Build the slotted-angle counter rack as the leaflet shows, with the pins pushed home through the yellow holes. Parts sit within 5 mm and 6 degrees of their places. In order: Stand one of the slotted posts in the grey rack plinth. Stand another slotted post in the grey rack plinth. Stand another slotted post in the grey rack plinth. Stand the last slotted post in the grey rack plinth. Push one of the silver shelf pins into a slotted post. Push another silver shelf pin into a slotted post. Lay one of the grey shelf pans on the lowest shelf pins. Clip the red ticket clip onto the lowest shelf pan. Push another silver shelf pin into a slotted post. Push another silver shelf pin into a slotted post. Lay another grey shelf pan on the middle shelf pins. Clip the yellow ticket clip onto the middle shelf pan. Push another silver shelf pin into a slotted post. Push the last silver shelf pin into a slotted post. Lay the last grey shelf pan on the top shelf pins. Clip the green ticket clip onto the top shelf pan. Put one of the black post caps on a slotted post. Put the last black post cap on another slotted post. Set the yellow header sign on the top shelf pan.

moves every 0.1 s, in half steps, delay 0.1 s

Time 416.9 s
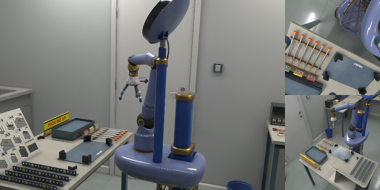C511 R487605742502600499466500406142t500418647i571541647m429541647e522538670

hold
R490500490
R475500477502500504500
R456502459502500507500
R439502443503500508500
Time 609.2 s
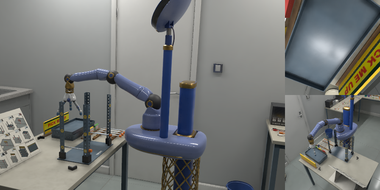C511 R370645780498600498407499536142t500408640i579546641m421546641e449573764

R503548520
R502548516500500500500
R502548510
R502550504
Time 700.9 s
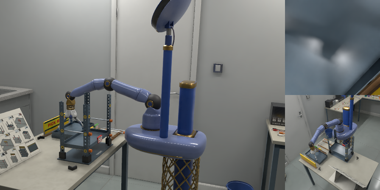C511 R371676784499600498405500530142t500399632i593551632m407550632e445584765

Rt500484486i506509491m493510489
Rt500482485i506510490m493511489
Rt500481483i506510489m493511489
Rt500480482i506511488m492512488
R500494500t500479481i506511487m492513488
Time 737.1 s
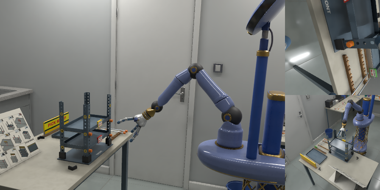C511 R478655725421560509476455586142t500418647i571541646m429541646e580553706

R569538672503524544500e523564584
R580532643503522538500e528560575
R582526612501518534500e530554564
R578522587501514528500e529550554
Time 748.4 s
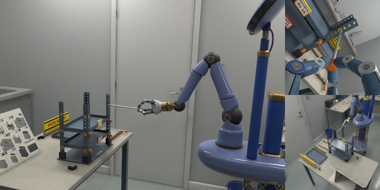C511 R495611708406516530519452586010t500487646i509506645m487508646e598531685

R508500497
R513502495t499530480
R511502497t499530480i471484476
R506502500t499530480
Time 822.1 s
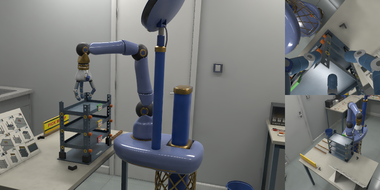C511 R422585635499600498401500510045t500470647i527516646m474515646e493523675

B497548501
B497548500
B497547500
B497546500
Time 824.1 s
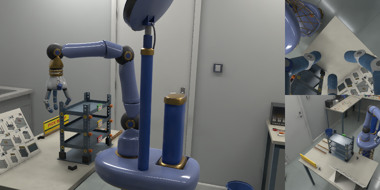C511 R406584576499600498401500510045t500470647i527516646m474515646e477523616

hold
hold
R500508514500492500500t500502500i498499500m502499500
R500520530500484500500t500504499i496498499m504498499
R499528545500476500500t500511496i487492495m513493495
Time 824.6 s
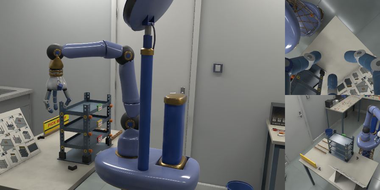C511 R406586578500600498400500506043t500471647i526515646m474515646e479523616

R498536555500470500500t500501500i499499500m501499500
R501538561500468500500t500497501m497501501
R502540562500466500500m494503503
R502540562500466500500
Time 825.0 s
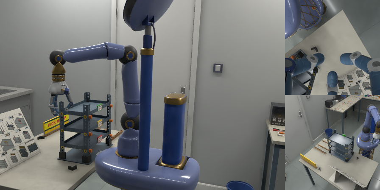C511 R406594591500600497401500484036t500473646i523513646m477513646e483523617

R499540562501466501500i501501501
R499542562501466501500
R502542562500466500500
R501540564500466500500
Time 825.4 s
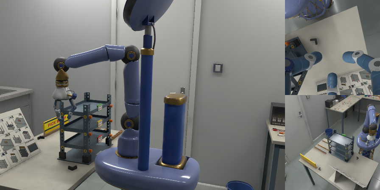C511 R407603605501600497409499458040t500472646i524514647m476514647e484523618

R499540562501466501500
R501548561501466501500
R500558555500468500500
R501568542501474499500
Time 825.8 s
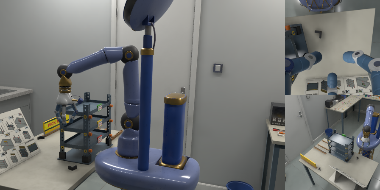C511 R407614619501600497423499436040t500472646i524514647m476514647e481523619

R501578531503478500500
R502584524501480501500
R504584523501482501500
R503582520501482501500
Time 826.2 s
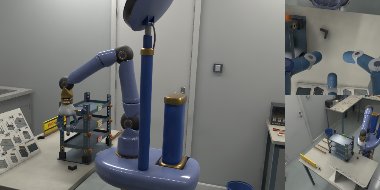C511 R407629625502600497434500425040t500472646i524514647m476514647e475523622

R502582518501484501500
R500586514500488503500
R500588508499492501500
R502588504
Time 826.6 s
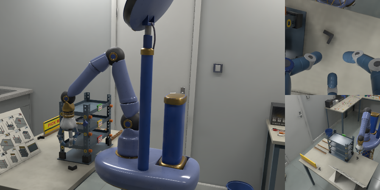C511 R407650630502600498444499417040t500472646i524514647m476514647e460528628

R501584501501500501500
R500568500
R500548500
R501524499
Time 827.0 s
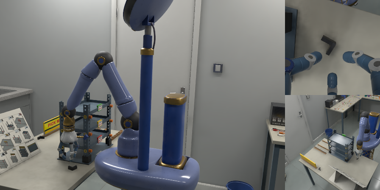C511 R407666630502600498444499417040t500472646i524514647m476514647e449533630

R501506499
R500500500
hold
hold
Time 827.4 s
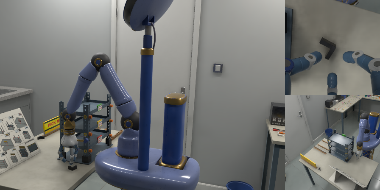C511 R408669630502600498444499417040t500472646i524514647m476514647e447534630

R499506501
R499514501500498500500
R499522504
R499528504
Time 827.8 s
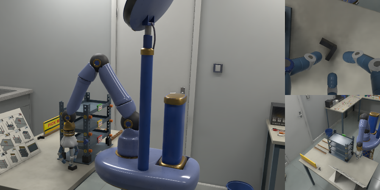C511 R407672631502600498445499416040t500472646i524514647m476514647e444536631

R499530501
R499530501
R501524501
R501516501
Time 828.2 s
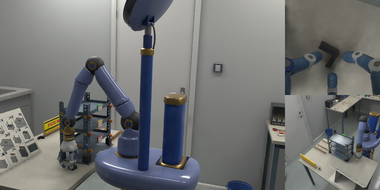C511 R407678631502600498445499416040t500472646i524514647m476514647e439539632

R500508500
hold
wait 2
Rt500504500i496497500m505498500
hold
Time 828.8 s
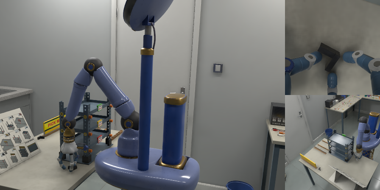C511 R407680631502600498445499416040t500472646i524514647m476514647e437540632

Rt500504500i495497500m505498500
Rt500504500i495497500m505497500
Rt500504500i495497500m504497500
Rt500504500i495497500m504497500
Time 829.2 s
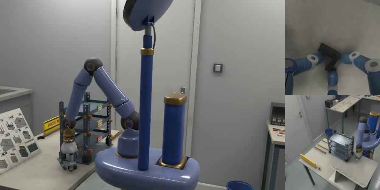C511 R407680631502600498445499416028t500477646i519511647m482511647e437540632

Rt500504500i495497500m505497500
Rt500504500i495497500m505497500
Rt500504501i495497500m505497500
Rt500504501i495497500m505497500
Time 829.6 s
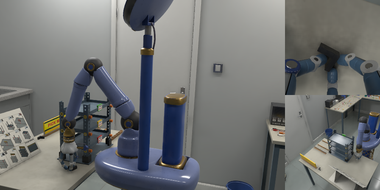C511 R407680631502600498445499416016t500482646i513507647m487508647e437540632

Rt500505500i495497500m505497500
Rt500500499i499499499m505497499
Rt500500499i500500499m506496499
Rt500502499i498498499m504497499
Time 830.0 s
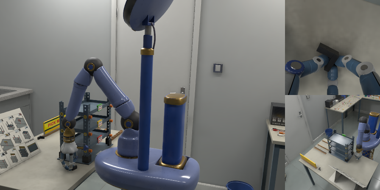C511 R407680631502600498445499416010t500483647i510506647m491506647e438540632

Rt500516493i484490490m514491490
Rt500527485i471483478m526484478
Rt500533478i466479467m533479466
R500496500i468480469m531479468
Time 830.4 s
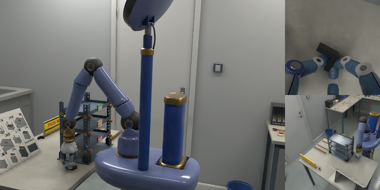C511 R407680631502600498445499416003t500485647i506505645m495505646e437540632

R500492500i468480468
R500488500t500530480m532480467
R500482500
R500478500
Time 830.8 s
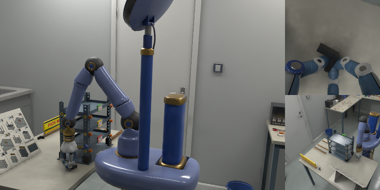C511 R407678631502600498445499417002t500486646i505505645m495505646e440539631

R500476500
R500480500
R500484500
R500490500
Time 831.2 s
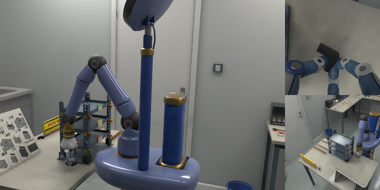C511 R407673631502600498445499416002t500486646i505505645m495505645e443536631

hold
hold
hold
R500480500
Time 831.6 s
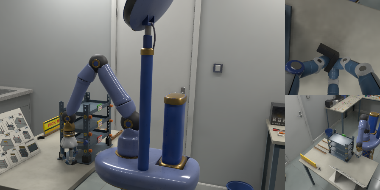C511 R407672631502600498445499416002t500486646i505505645m495505645e444536631

R500456500
R501432499
R501416499
R500408500
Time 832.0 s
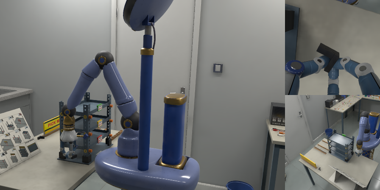C511 R407658631501600498445499417002t500486646i505505645m495505645e456529629

R500406500
R501406501
R501406501
R501408501
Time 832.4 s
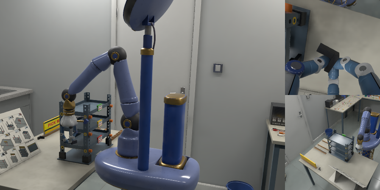C511 R407638631501600498445499417002t500486646i505505645m496505645e471524624

R500408500
R500408500
R501406501
R501408501
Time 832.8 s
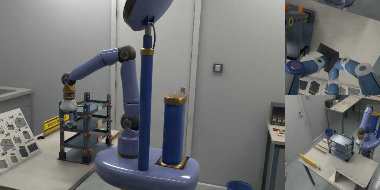C511 R408617631501600498445499417002t500486646i505505645m496505645e481523620

R501410501500498497500
R504412507501492499500
R510416515501486499500
R518428522501480499500
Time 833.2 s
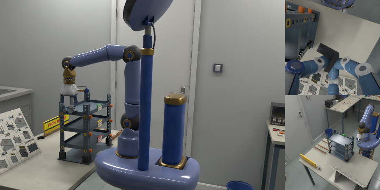C511 R409600632502600499449500414002t500486646i505505645m496505645e486522618

R522442526503476500500
R529452536504476498500
R537462548504478498500
R542484561501486499500
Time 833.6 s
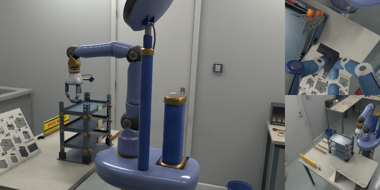C511 R415586641502600502466502406002t500486646i505505645m496505645e492523616

R546508565
R534526551
R519532529
R507522512
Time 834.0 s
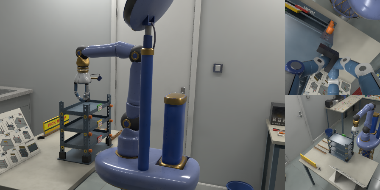C511 R422590652502600501468502405002t500486646i505505645m496505645e495523616

R503508503
hold
hold
R500502503
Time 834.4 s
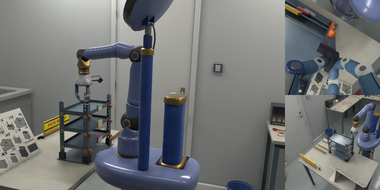C511 R423592652502600501468502405002t500486646i505505645m496505645e495523616

R503506503
R503506503
R501506501
R500506500
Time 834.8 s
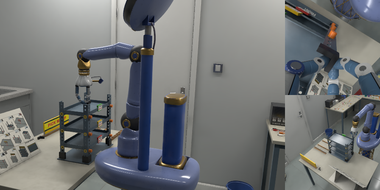C511 R423593653502600502468502405002t500486646i505505645m496505645e495523616

R500504500
R500504500
R500504500
R499504499
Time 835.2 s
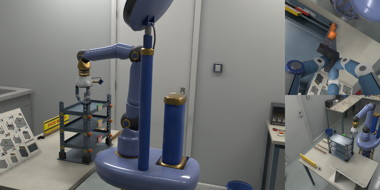C511 R424594653502600501468502405002t500486646i505505645m496505645e495523616

R500504500
R500504500
hold
R500502500
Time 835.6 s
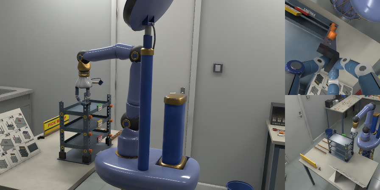C511 R423595653502600502468502405002t500486646i505505645m496505645e495523616

hold
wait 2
R500502500
R500504500
R500504500
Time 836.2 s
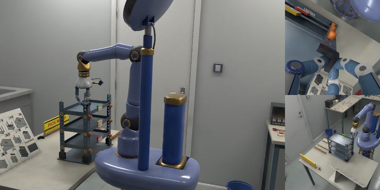C511 R423595653502600502468502405002t500486646i505505645m496505645e495523616

R501504501
R501504501
R500504500
R500504500
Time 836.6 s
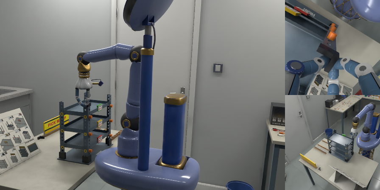C511 R424596653502600501468502405002t500486646i505505645m496505645e495523616

R500504500
hold
R500504500
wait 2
R500502500t500516491i482489486m518488486
Rt500501500i499500500m501500500
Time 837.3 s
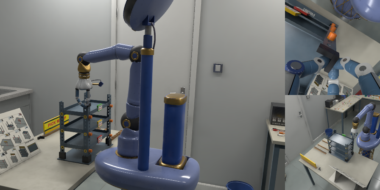C511 R424597653502600502468502405004t500486646i506505645m495505646e495523616

Rt500499500i501500500m499500500
R500502500t500499500i501500500m499500500
R499502501t500498499i501500499m499500499
R499500501t500498499i502500499m498500499
R497496503t500491500i510504500m489505500
R496492502t500486500i516507501m484508500
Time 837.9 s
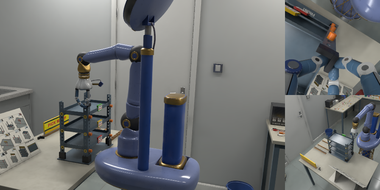C511 R423597653502600502468502405010t500482646i508507645m492507646e494523616

R499486501i516508502m483508501
R500480500t500495500m489505501
R501468499
R500458500i502501500
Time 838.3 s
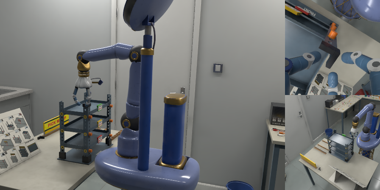C511 R423594653502600502468502405040t500470646i523514647m477514646e495523616

R500456500
R499462501
R499478501
hold
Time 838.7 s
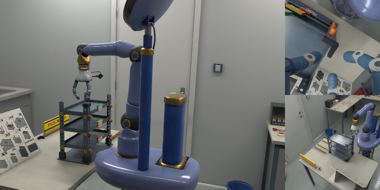C511 R423584653502600502468502405042t500470646i525515647m475515647e495523616

hold
hold
B500498500
B499495500
B498490500
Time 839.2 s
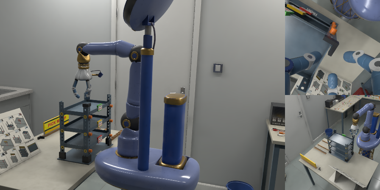C511 R423584653502600502468502405042t500470646i525515647m475515647e495523616

B498486500
B498483500
B497479500
B496475500
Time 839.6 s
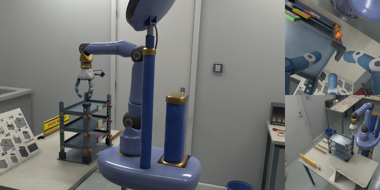C511 R426584660502600502468502405042t500470646i525515647m475515647e499523624

B495471500
B495468500
B495464501
B494462501
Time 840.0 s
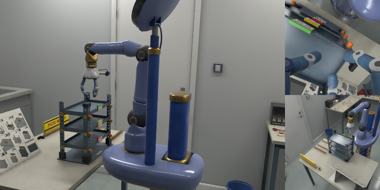C511 R432584672502600502468502405042t500470646i525515647m475515647e505523636

B493459500
B493457500
B493454500
B493452500
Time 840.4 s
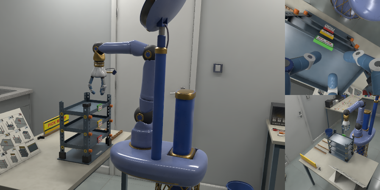C511 R440584686502600502468502405042t500470646i525515647m475515647e512523649

B493451500
B492448501
B492446501
B492447500
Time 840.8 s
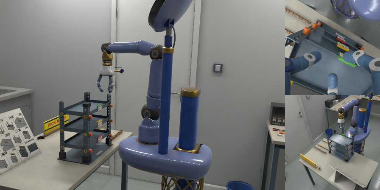C511 R451584708502600502468502405042t500470646i525515647m475515647e525523674

B492446500
B492445500
B492446500
B491445501
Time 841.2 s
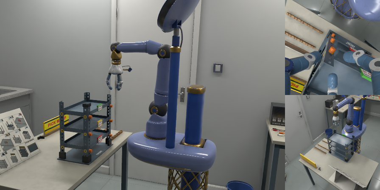C511 R461584727502600501468502405042t500470646i525515647m475515647e533523690

B492447500
B492447500
B492449500
B492451500
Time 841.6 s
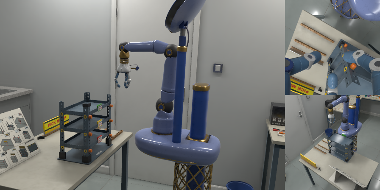C511 R472584748502600502468502405042t500470646i525515647m475515647e544523711

R500498497 B493452501
B493454501
B493457500
B494458500
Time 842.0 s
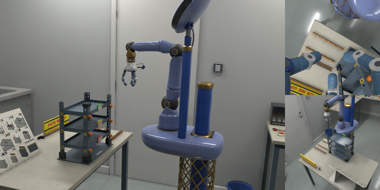C511 R482584767502600501468502405042t500470646i525515647m475515647e554523730

B495463500
B495465500
B495469500
B495472500
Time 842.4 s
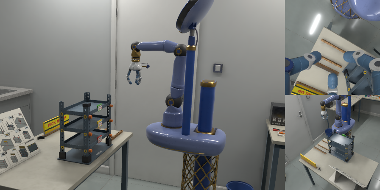C511 R491584784502600502468502405042t500470646i525515647m475515647e563523749

B496476500
B497479500
B498483500
B498487500
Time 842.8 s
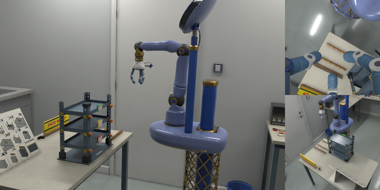C511 R495584793502600501468502405042t500470646i525515647m475515647e568523757

B498491500
B499495500
B500496503
B501491511
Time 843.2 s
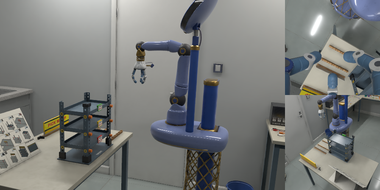C511 R497584796502600502468502405042t500470646i525515647m475515647e569523760

B502482523
B503472536
B504464547
B505456556
